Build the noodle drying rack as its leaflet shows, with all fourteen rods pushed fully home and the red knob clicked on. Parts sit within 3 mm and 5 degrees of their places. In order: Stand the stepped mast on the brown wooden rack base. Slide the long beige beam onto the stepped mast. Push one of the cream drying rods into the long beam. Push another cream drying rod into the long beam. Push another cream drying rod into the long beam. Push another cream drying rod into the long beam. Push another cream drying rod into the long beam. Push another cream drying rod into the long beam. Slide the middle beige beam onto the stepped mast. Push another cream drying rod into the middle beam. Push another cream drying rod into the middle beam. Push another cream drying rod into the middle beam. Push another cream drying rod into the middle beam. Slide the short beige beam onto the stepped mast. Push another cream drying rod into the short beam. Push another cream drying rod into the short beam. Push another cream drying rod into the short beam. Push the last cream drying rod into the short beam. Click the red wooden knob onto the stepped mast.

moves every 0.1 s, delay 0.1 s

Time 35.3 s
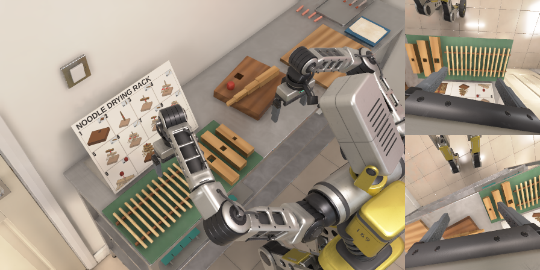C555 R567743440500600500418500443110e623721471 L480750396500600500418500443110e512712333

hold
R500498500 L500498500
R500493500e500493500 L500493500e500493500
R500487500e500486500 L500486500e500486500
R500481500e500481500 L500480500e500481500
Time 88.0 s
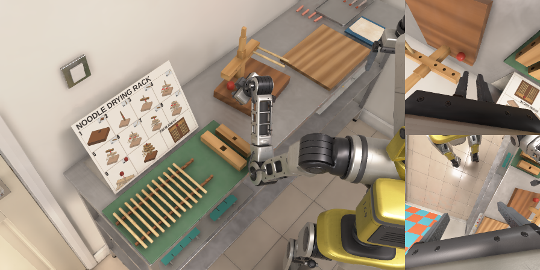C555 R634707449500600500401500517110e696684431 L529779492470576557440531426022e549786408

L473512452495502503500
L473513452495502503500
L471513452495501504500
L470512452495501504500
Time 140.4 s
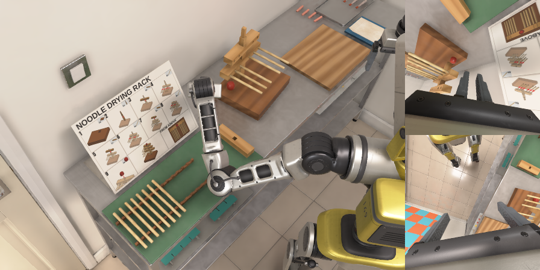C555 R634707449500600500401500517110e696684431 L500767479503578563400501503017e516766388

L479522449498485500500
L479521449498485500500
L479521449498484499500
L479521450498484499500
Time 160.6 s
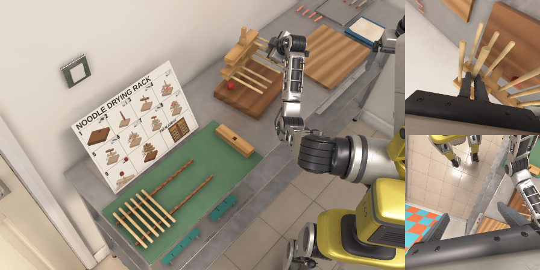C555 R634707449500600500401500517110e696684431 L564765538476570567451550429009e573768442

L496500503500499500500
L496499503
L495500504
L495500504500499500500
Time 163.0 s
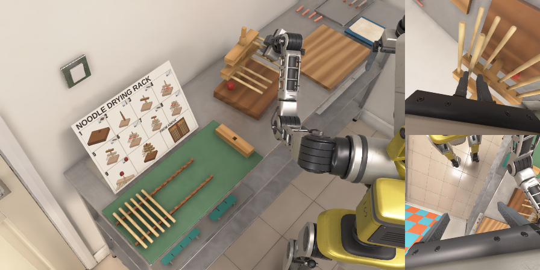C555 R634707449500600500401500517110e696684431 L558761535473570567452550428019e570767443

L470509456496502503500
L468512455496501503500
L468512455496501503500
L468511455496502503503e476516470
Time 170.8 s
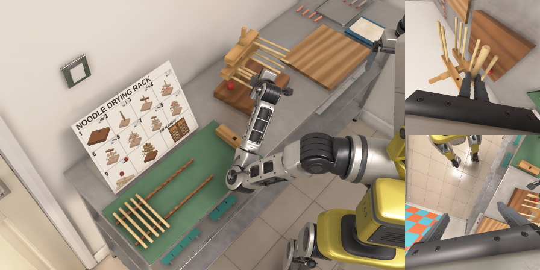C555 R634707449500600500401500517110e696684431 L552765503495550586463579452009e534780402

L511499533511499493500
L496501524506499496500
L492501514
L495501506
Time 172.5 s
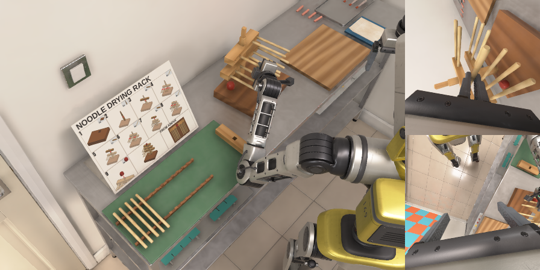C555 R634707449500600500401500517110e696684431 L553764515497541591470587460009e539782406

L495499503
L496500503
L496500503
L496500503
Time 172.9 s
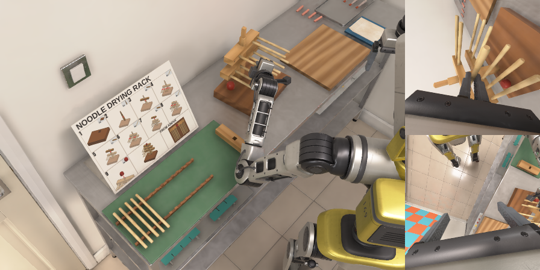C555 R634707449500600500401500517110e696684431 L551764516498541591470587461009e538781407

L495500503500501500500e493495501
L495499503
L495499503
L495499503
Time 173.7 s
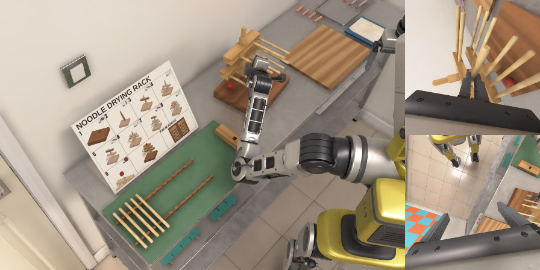C555 R634707449500600500401500517110e696684431 L547764518499541591470587461009e535779408

L495500503
L496500502
L497500502
L499500501500499501500
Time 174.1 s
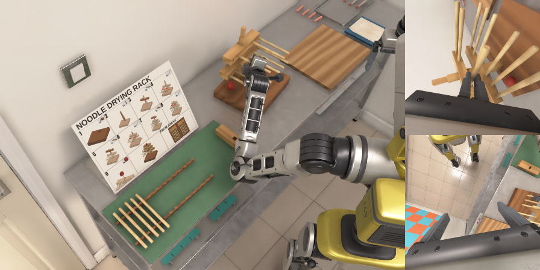C555 R634707449500600500401500517110e696684431 L545764519500541591470587461009e534778408

L501501500
L502501499501499501500
L502500499501499501500
L501500499
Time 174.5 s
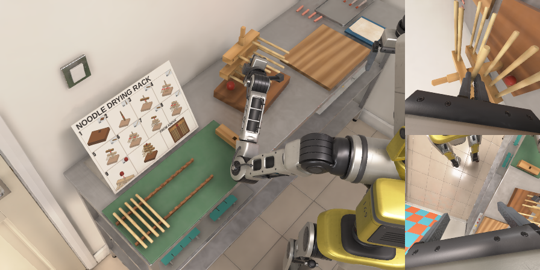C555 R634707449500600500401500517110e696684431 L545764519499540592469587461009e534779408

hold
hold
L500500500500500500514
L500500500500500500510
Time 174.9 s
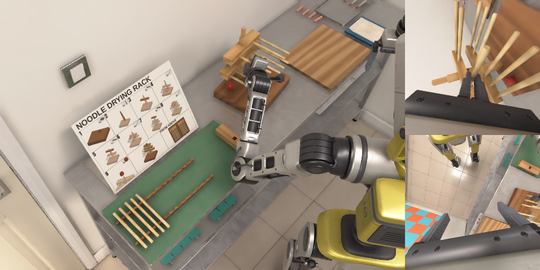C555 R634707449500600500401500517110e696684431 L546764519498540592469587461009e535779408

hold
L500500500
L498499497
L493495489
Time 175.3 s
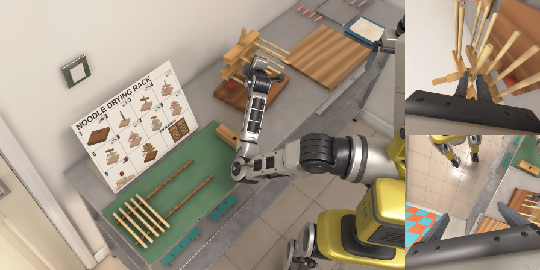C555 R634707449500600500401500517110e696684431 L546764519498540592469587461019e535779408

L486493478498501499500
L478498466493503498500
L473505457488504497500
L472510453486505496500
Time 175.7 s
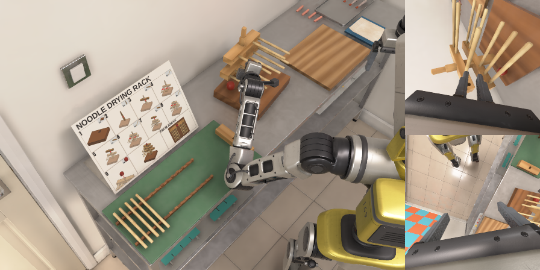C555 R634707449500600500401500517110e696684431 L538763508501546589469585456019e529777401

L472512453485505496500
L472513453484505496500
L471514453484506496503
L470514452484506497500
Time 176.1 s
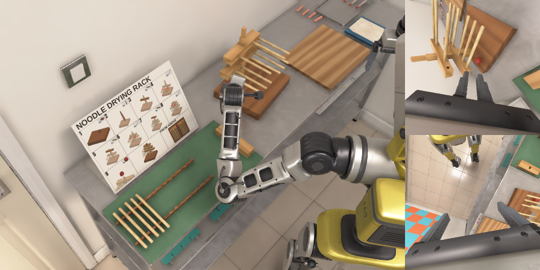C555 R634707449500600500401500517110e696684431 L526768488511564576470575441021e521772386

L470513451485505498495
L469513451486504499500
L468513451487504500500
L468513450487504502500
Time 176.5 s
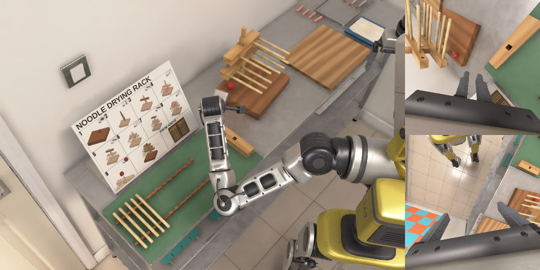C555 R634707449500600500401500517110e696684431 L513773467517577561467563429017e520769376

L468512449488504504500
L467512450490504506500
L467513451491504507500
L466513452492503509500e504491473
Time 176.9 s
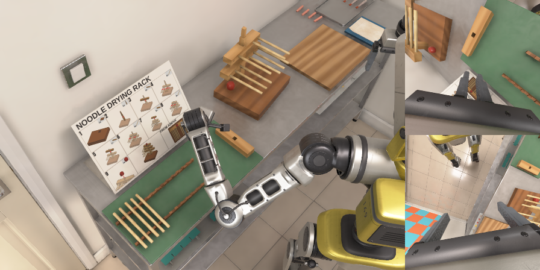C555 R634707449500600500401500517110e696684431 L498778444514588546458547423017e520766363

L465512452493503511500
L465512451495503513500
L465513452496504514500
L465512453498504516500
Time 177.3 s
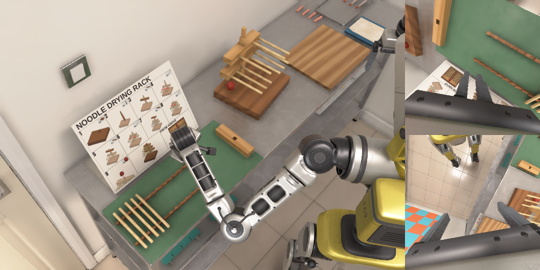C555 R634707449500600500401500517110e696684431 L485783426502592540448535422017e523764354

L465511454499503518500
L465510455499503519500
L466510456499504519500
L467511456500504518500
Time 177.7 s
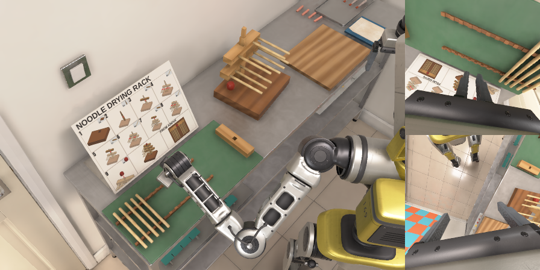C555 R634707449500600500401500517110e696684431 L470787406480590539437519425017e532764343

L469513458500503517500
L474519465500503515500
L480525474499502512500
L489527486499501507500
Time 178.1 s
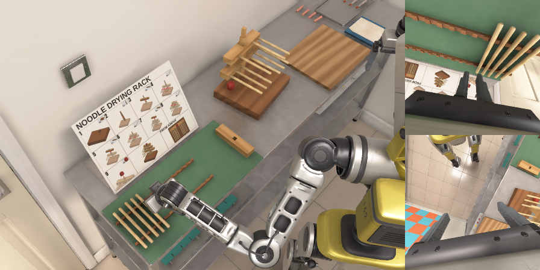C555 R634707449500600500401500517110e696684431 L457796389461583540430502428017e542767337

L495523495
L499514499
hold
L500500500
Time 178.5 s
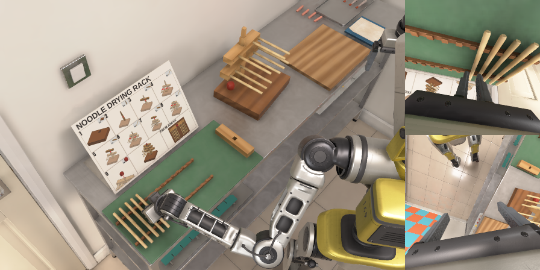C555 R634707449500600500401500517110e696684431 L455802387459582540430500429017e544769338

hold
L500502500
L500510499
L500517499501500500500
L500519499
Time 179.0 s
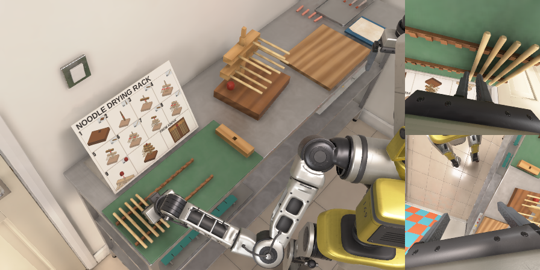C555 R634707449500600500401500517110e696684431 L455805387459582540430500429017e545770339

L500516500
L500509499
L500503500
hold
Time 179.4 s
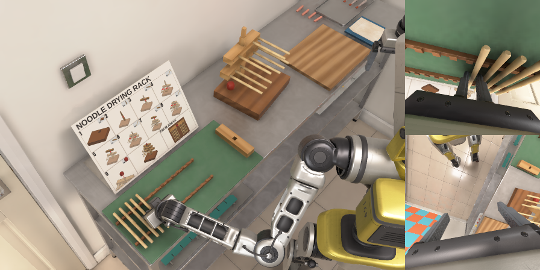C555 R634707449500600500401500517110e696684431 L455810387459582541430500429017e546771340

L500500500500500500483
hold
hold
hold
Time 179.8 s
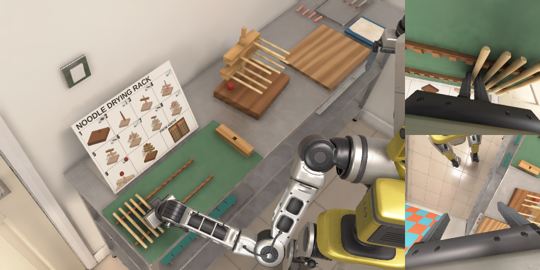C555 R634707449500600500401500517110e696684431 L455810387459582541430500429009e546771340

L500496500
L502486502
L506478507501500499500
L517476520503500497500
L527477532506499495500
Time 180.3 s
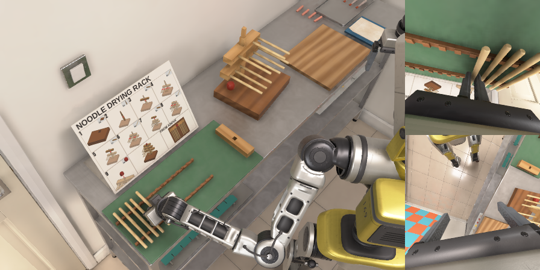C555 R634707449500600500401500517110e696684431 L456805388459582541430501428009e545770339

L533480539507499494500
L535483541508499493500
L535485542508500493500
L535486543507500493500
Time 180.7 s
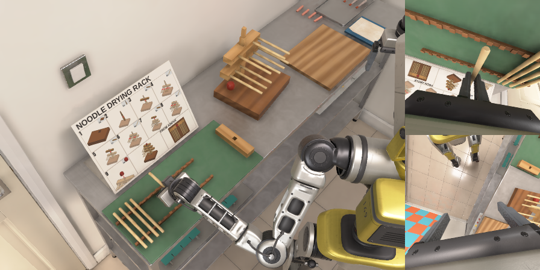C555 R634707449500600500401500517110e696684431 L471795405466580549432515428009e548773341

L534486542507499494500
L534487542508499494500
L535486541508499493500
L534485541508500493500
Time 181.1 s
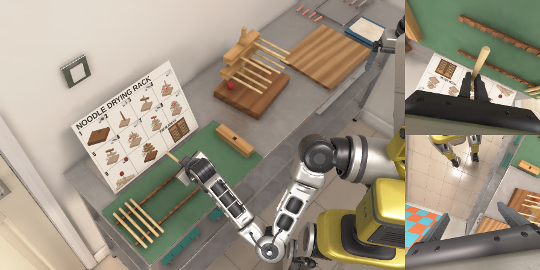C555 R634707449500600500401500517110e696684431 L484790421471578556435527429009e548777345

L533485540507500494500e498512523
L533485541507499494500
L534484542507499493500
L535484543508499493500
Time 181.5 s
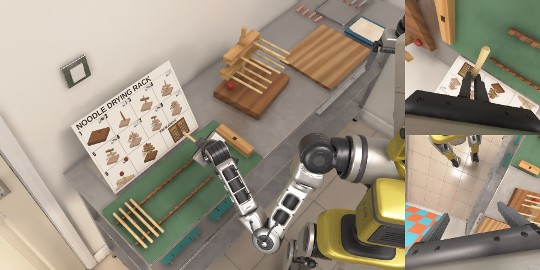C555 R634707449500600500401500517110e696684431 L501783441479573565440542432009e547783357

L536484544508499494500
L536485543508499494500
L535485541507500494500
L534484540507500494500
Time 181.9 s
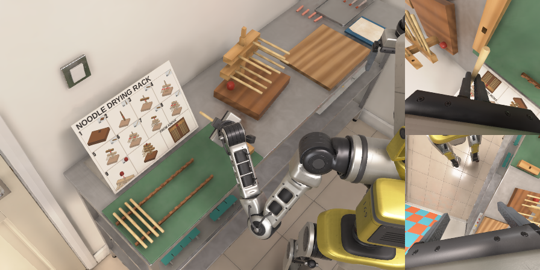C555 R634707449500600500401500517110e696684431 L514777457483568571445554436009e546786367

L533484540508499494500
L534484541508499493500
L535484542508499493500
L534485542508499493500
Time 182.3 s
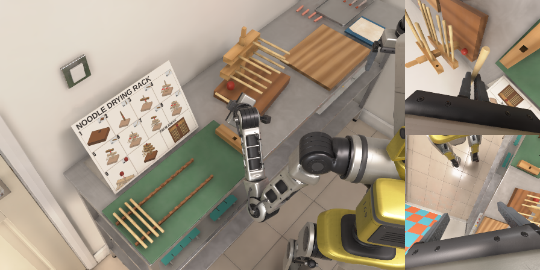C555 R634707449500600500401500517110e696684431 L529770474488561578451565442009e547789383

L533487541509499492500
L533489542511499491500
L531493544512499490500
L525496542512499491500
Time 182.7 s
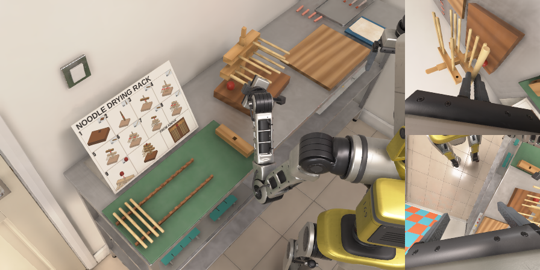C555 R634707449500600500401500517110e696684431 L545764495494550587462579452009e557791401

L509498532509499494500
L495500520504499497500
L492501510501500498500
L495501504
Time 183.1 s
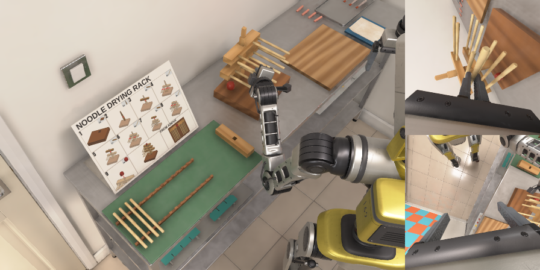C555 R634707449500600500401500517110e696684431 L549764507497541591469586460009e561790405

hold
hold
hold
L498501500
L496502501501499501500
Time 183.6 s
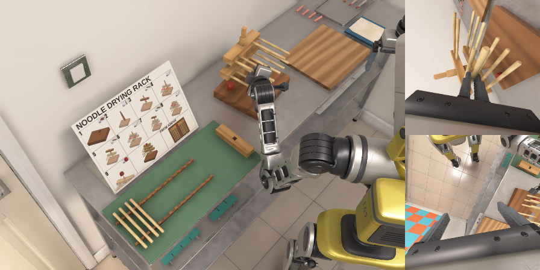C555 R634707449500600500401500517110e696684431 L547764508497541591470587460009e561790406

L494502502
L495501503
L495500503500501500500
L496500503
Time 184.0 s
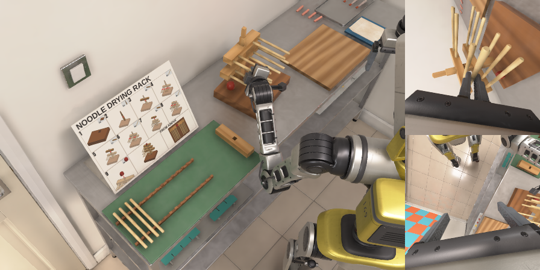C555 R634707449500600500401500517110e696684431 L545764509497540591469587461009e560790406

L495500503
L495500503
L496500503
L496500503500500500500
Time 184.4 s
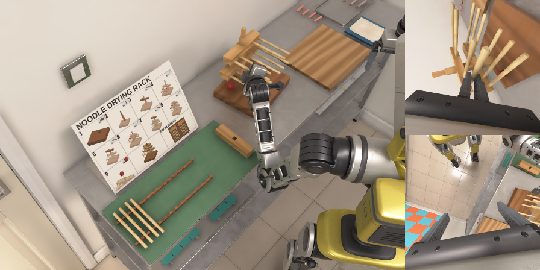C555 R634707449500600500401500517110e696684431 L543764510497540591469587461009e559789407

L496500503
L496500502
L496500502500501500500
L495500503
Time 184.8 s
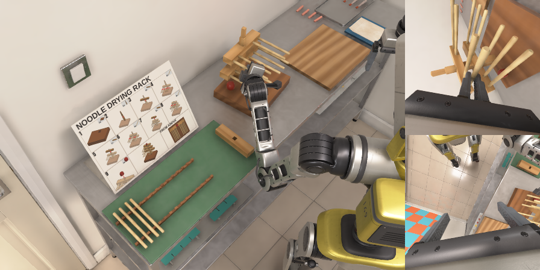C555 R634707449500600500401500517110e696684431 L542764511497540591469587461009e558789407

L495500503
L496500503
L497500502
L497500502
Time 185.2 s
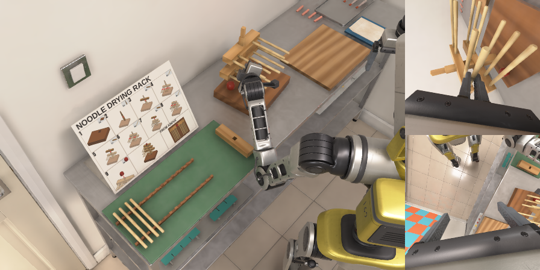C555 R634707449500600500401500517110e696684431 L540764512498540592469587461009e556788408

L497501502
L499501502500497500500
L502501502500495500500
L503501501500494501500
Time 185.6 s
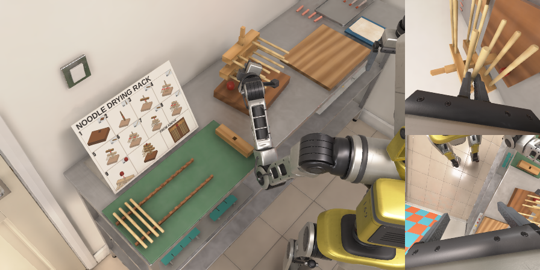C555 R634707449500600500401500517110e696684431 L540764513495540591470587460009e558788409

L504502501500495501500
L503501500500496500500
L502501500500498500500
L500501499500501500500
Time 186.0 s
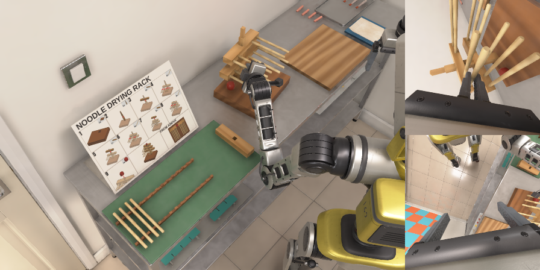C555 R634707449500600500401500517110e696684431 L541765513490540591471587459009e561789409

L498501498500504500500
L497500498500505500500
L499500499
hold
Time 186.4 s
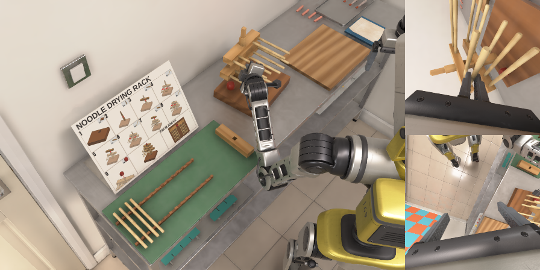C555 R634707449500600500401500517110e696684431 L541765512495540592469587461009e558789408

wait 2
L500500500
L500500500500501500500
L500500499
L499500499500501500500
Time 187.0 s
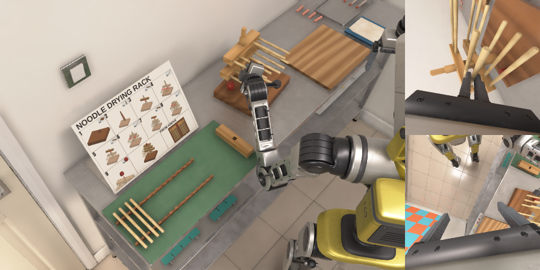C555 R634707449500600500401500517110e696684431 L541765512495539592469587461009e558789408

hold
L499500500500500500515
L500500500500500500510
hold
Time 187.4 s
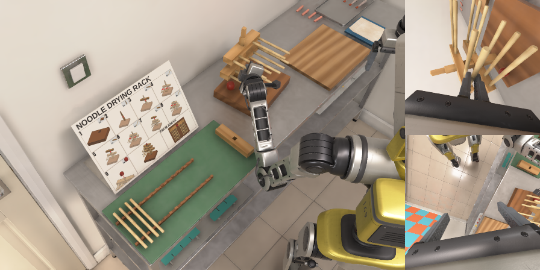C555 R634707449500600500401500517110e696684431 L541765512496539592468587461024e557789408

hold
L497497495
L491493486499500501500
L489496476496500504500
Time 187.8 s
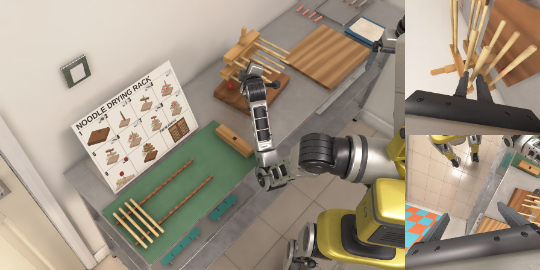C555 R634707449500600500401500517110e696684431 L540764511496540592468587461019e557789407

L490506470491501508500
L493515468488501511534
L495519469486501513500
L496521469486501514500
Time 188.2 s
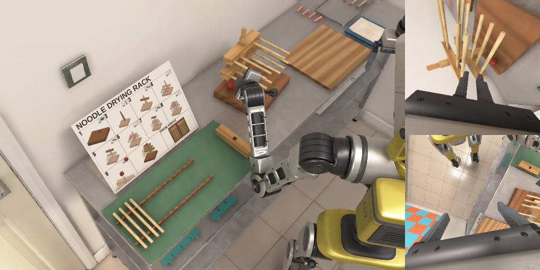C555 R634707449500600500401500517110e696684431 L536766499492549587459578453023e551789400

L497522469486501513500e485498477
L496522470486501513500e486497477
L496521470486501513500
L496520469485501513500
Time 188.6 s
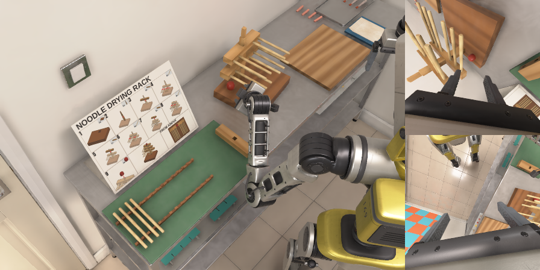C555 R634707449500600500401500517110e696684431 L535775486482563576445557439053e546788391

L496521468485501513500
L495521469486501514500
L494521469486501514500
L495520469486501513500
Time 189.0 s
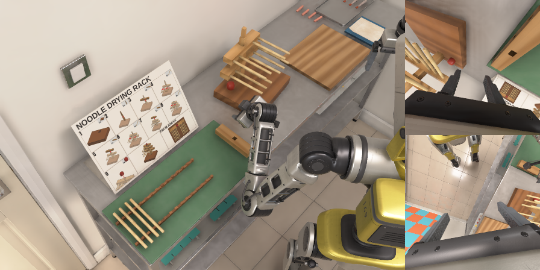C555 R634707449500600500401500517110e696684431 L533784473469573562435531431053e542787381

L495521469486501513500
L496522475488501511500e493493481
L498523484492500507500e496495484
L500518493496500503500
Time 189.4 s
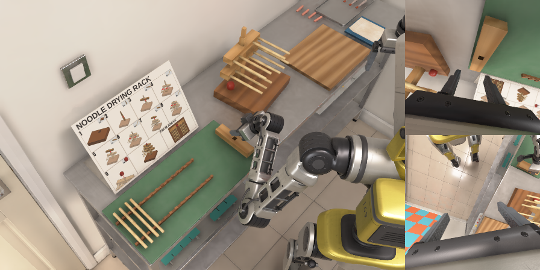C555 R634707449500600500401500517110e696684431 L531793460456576548430504429053e539784372

L500510498
hold
L500500500
hold
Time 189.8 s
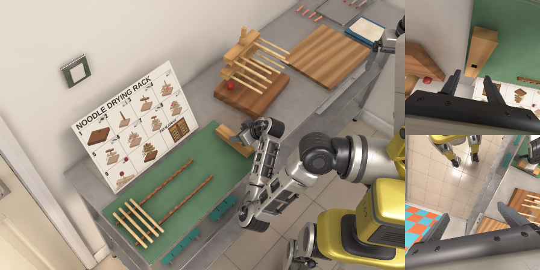C555 R634707449500600500401500517110e696684431 L530798458454577545430500429053e539783369

hold
hold
L500499501
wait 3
L499508499
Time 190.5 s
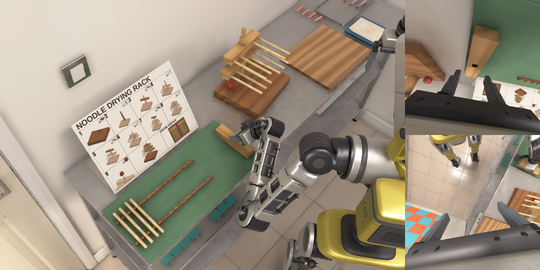C555 R634707449500600500401500517110e696684431 L530798459454577545430500429053e539783369

L499517499
L499522499
L499522499
L499519499
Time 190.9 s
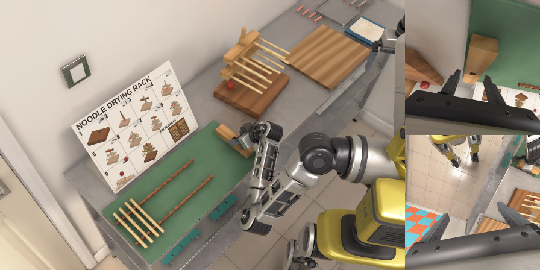C555 R634707449500600500401500517110e696684431 L530806458454577545430500429053e541783365

L500515500
L500509500
L500503500
hold
